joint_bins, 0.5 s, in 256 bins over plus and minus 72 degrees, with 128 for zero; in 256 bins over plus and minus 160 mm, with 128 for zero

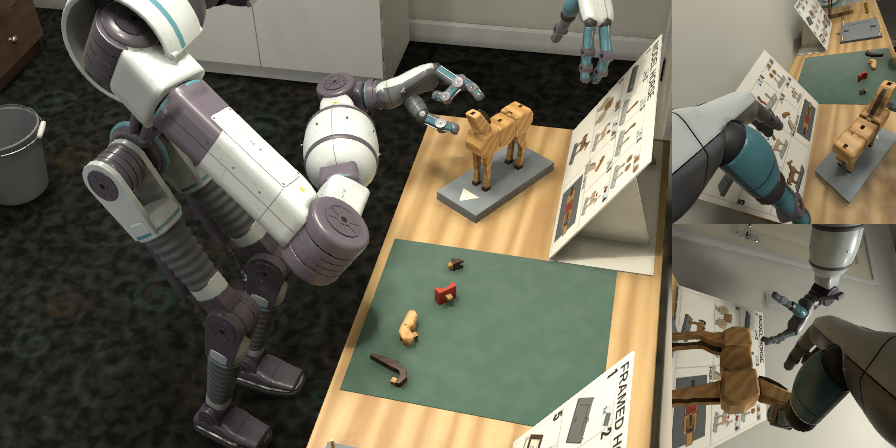R joints 83 15 -105 126 -47 -100 30, 549 151 201, 94 -28 -19, 33 79 52, 38, tips 21 18 153, 21 99 155, 9 54 87. L joints 77 57 -37 94 94 -83 -17, 715 337 249, -21 -10 -97, -66 75 6, 119, tips 21 14 152, 30 -130 154, 6 -130 154. Torso joints 467. Camera 1038 -1330 1290, -35 66 -66, 91 41 -7

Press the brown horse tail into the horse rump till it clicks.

121 128 133 130 123 131 121 139 128 117 128 128 139 128 128 129 129 128 128 128 128 128 128 128 255 128 128 128 128 128 128 128 128 128 128
